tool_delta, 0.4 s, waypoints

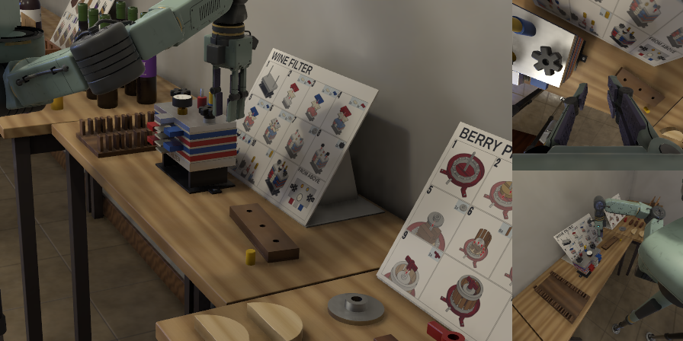R -46 451 1592, 0 100 0, 79 1 -61, 34. Base. Camera 655, 1 34 94, 100 -3 0

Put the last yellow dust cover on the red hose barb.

R398615565499500540500 B500500500
